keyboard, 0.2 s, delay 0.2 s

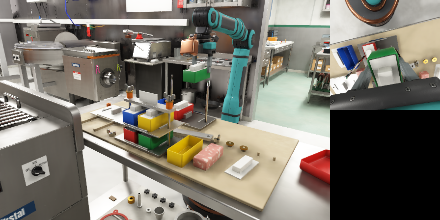R 170 201 1101, 1 100 0, 79 -1 -61, 63. Base. Camera 465, 0 34 94, 100 -1 0

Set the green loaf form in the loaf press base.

> f44 s1 x10
